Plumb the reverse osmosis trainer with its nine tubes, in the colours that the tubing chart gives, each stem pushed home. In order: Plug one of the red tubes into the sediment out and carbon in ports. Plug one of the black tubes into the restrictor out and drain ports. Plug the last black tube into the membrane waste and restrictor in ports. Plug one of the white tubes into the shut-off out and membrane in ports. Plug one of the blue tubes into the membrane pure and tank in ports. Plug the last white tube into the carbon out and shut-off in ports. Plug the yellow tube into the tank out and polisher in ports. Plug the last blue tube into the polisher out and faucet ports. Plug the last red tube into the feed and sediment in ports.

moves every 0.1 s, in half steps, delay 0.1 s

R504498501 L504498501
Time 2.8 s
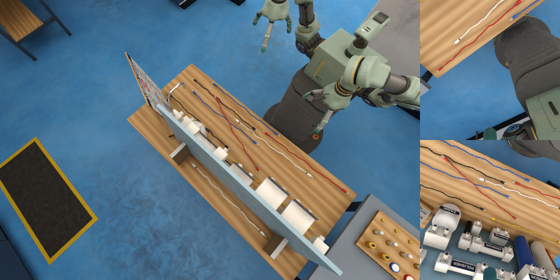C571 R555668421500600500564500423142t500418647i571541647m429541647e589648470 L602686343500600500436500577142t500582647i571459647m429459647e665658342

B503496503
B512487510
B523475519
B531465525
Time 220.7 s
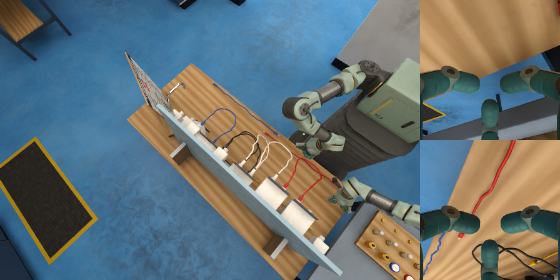C571 R622797338474595516431493428024t500480632i518510632m483510632e585701355 L658803260518595476567506574024t500520632i517490633m483490633e697707245

L410524415
L408524414
L410526415
L418524423
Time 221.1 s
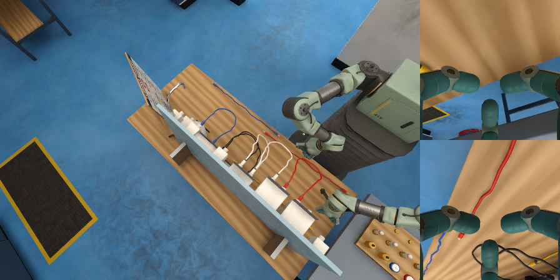C571 R622797338474595515431493428024t500480632i518510632m483510632e585701355 L643808247518595476567506574024t500520632i517490633m483490633e691715249

L433520434
L456512457
L477504478
hold
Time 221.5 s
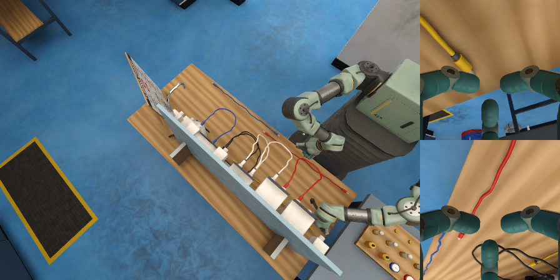C571 R621797338474595515431493428024t500480632i518510632m483510632e585701355 L632811237518595476567506574024t500520632i517490633m483490633e685722255

L499498499
hold
hold
hold
L490518490497502511500
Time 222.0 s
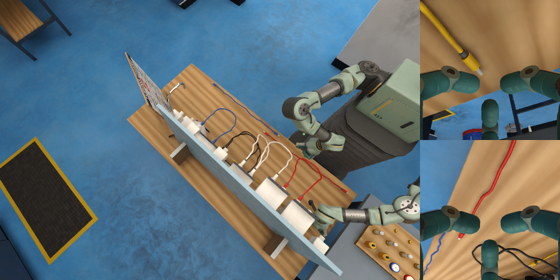C571 R622797338474595515431493428024t500480632i518510632m483510632e585701355 L632812236517595476567507574024t500520632i517490633m483490633e685723255

L478542479497504520500
L471564472496504524500
L471570472496504521500
L480564480497502514500
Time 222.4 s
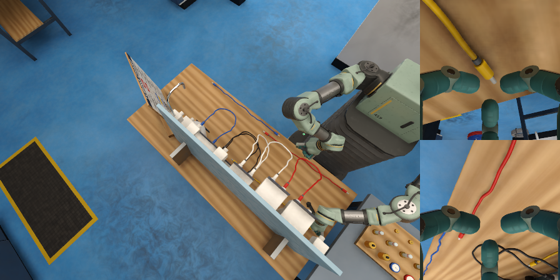C571 R622797338474595515431493428024t500480632i518510632m483510632e585701355 L627820232507596474567515572024t500520632i517490633m483490633e685730257

L490550490
L497530497
hold
hold
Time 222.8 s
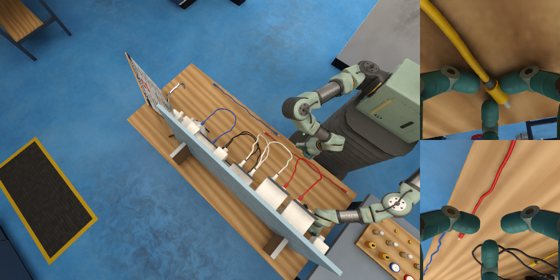C571 R622797338474595515431493428024t500480632i518510632m483510632e585701355 L625826231504596474567517572023t500519632i517490633m483490633e684735260

hold
hold
Lt500498502i496502500m504502500
Lt500497502i495503500m505503500
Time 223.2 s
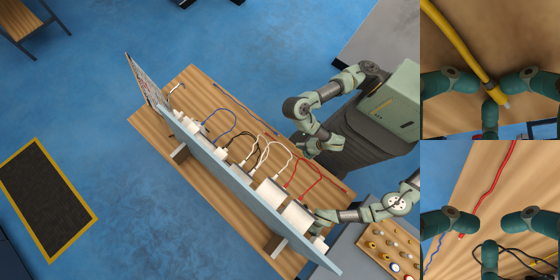C571 R622797338474595515431493428024t500480632i518510632m483510632e585701355 L625826231504596474567517572022t500519631i516490633m483490633e684736260

hold
Lt500502501i495503500m500501500
L504500501t500499499i496503497m504503497
L504492501t500494496i491506492m511507492
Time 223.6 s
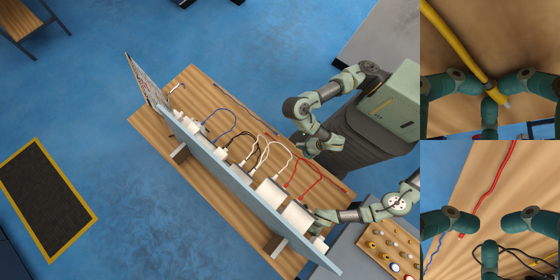C571 R622797338474595515431493428024t500480632i518510632m483510632e585701355 L625826231504596474567517572016t500517632i512493633m486492633e684736260

L507482504t500489493i487509487m516510486
L510466510t500488492i487509488
L516452515t500490495i491507493m508508493
L523442525t500491496m505508495e521446464
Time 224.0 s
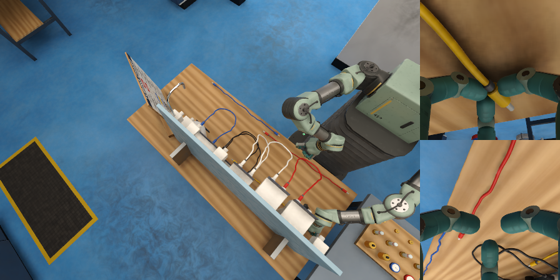C571 R621797338474595516431493428024t500480632i518510632m483510632e585701355 L626823232504596473567517572009t500516630i508493630m495492629e686732257

L530442529i492507494e521442464
L524456524m505508495
hold
L509488508
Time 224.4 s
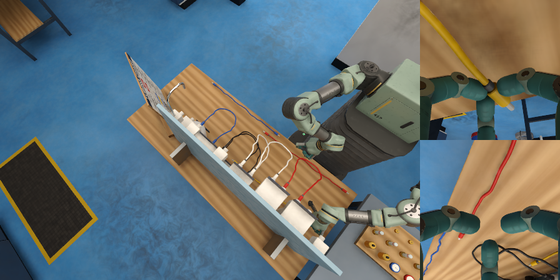C571 R622797338474595515431493428024t500480632i518510632m483510632e585701355 L629816235503596473567518572009t500516631i508493631m495492630e689724252

Lt500490496i491507493m506509494
hold
hold
Lt500489495i490508492m507509493
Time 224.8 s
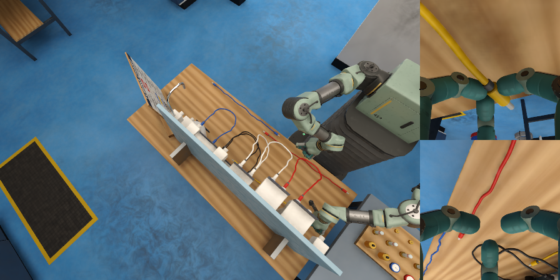C571 R621797338474595515431493428024t500480632i518510632m483510632e585701355 L630816235504596474567517572008t500516632i508493631m495492630e689723251

hold
hold
hold
hold
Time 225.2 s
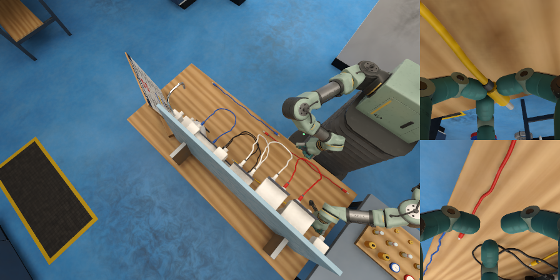C571 R622797338474595515431493428024t500480632i518510632m483510632e585701355 L630815235504596474567517572008t500515632i508493632m495491631e689723251

hold
R518502498499498501500 L526480511499500499500
R535506495497494503500 L548462522497500494500
R549512489496492504500 L573442529494500492500
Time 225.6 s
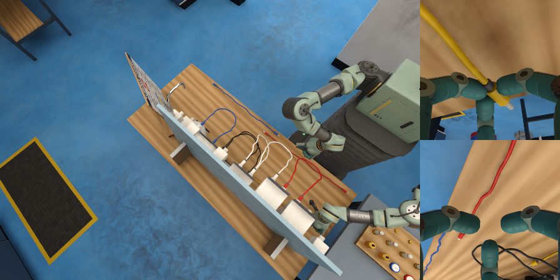C571 R623797337474595515432492427024t500480632i518510632m483510632e587702352 L632814236505596473567517572008t500515632i508493632m495491631e691721250

R556514482496490504500 L585430536494500489500
R558514472496490504500 L592422534493498487500t500488493i488510490m509511491
R553514465497490503500 L594418533491498486500t500487492i487511488m510512489
R547514457500492503500 L591412527490498485500t500485491i485512486m512513488
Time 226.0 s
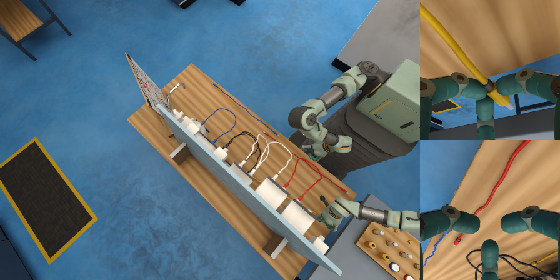C571 R632800333471595511436489424024t500480632i518510632m483510632e593705342 L646803241510595469568516571008t500515632i508493632m495491631e698709244

R542514451501492501500 L589410523491498483500m512513487
R535510444e532518461 L587406517491498483500
R527508440501494499500e528516471 L585404513490498482500e534422494
R520504436501494499500e522514477 L581400506490498482500e540430494
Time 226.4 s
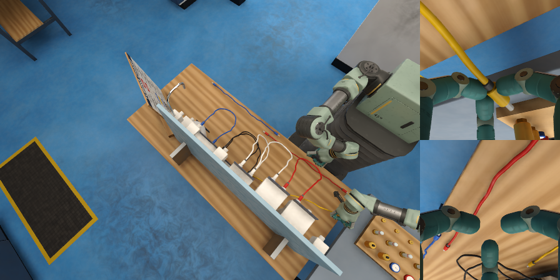C571 R637802325470595511439490422024t500480632i518510632m483510632e600707334 L660788243517592464569515571008t500515632i508493632m496491631e703694243

R515502436503494497500 L579398502490498482500e542430497
R510498432501494496500 L576396496490500482500
R505496429 L575394492490500482500
R500494428500494497500 L575396486490498482500
